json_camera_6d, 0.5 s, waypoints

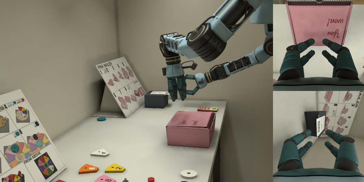R 255 -21 1844, -87 35 34, -40 -91 -8, 35, tips 19 -26 131, 19 26 131, -19 26 131, -19 -26 131. L 171 21 1356, 17 97 15, -31 20 -93, 19, tips 18 18 131, 19 -17 131, -19 -18 131, -19 18 131. Base. Camera 1263, -4 -98 -20
{"right": {"position": [0.255, -0.021, 1.844], "rotation": [-0.285, 0.203, -0.937, -0.397, -0.914, -0.077], "gripper": 0.035, "thumb": [0.019, -0.026, 0.131], "index": [0.019, 0.026, 0.131], "middle": [-0.019, 0.026, 0.131], "ring": [-0.019, -0.026, 0.131]}, "left": {"position": [0.171, 0.021, 1.356], "rotation": [0.935, -0.115, -0.336, -0.309, 0.202, -0.929], "gripper": 0.019, "thumb": [0.018, 0.018, 0.131], "index": [0.019, -0.017, 0.131], "middle": [-0.019, -0.018, 0.131], "ring": [-0.019, 0.018, 0.131]}, "base": [0.000, 0.000, 0.000]}

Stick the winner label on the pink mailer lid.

{"right": {"position": [0.235, -0.005, 1.853], "rotation": [-0.285, 0.203, -0.937, -0.342, -0.935, -0.098], "gripper": 0.028, "thumb": [0.018, -0.022, 0.131], "index": [0.019, 0.021, 0.130], "middle": [-0.019, 0.022, 0.130], "ring": [-0.019, -0.022, 0.130]}, "left": {"position": [0.170, 0.021, 1.356], "rotation": [0.935, -0.115, -0.336, -0.309, 0.202, -0.929], "gripper": 0.019, "thumb": [0.018, 0.018, 0.132], "index": [0.019, -0.018, 0.131], "middle": [-0.019, -0.018, 0.131], "ring": [-0.019, 0.018, 0.131]}, "base": [0.000, 0.000, 0.000]}
